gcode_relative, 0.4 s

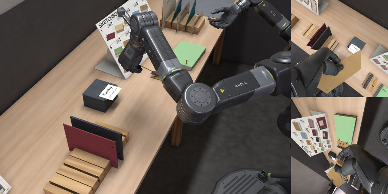R 568 -93 255, 25 95 20, 22 15 -96, 24, tips 15 28 124, 21 66 125, 4 66 125, -13 66 121, -28 69 109. L 455 476 308, 32 -57 -76, -11 -82 57, 0, tips 17 -42 123, 19 -54 125, 5 -50 125, -12 -47 121, -28 -50 109. Base. Camera -339 1087 1016, 58 -48 -66, -64 -76 0

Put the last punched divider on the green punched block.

T1 G91 G1 X0.0 Y0.0 Z0.0 A0.0 B0.0 C0.0 S23.7
T2 G91 G1 X28.2 Y-93.3 Z-4.2 A-9.7 B-0.7 C-6.1 S0.0
T2 M100 (index) -0.7 2.7 -1.4
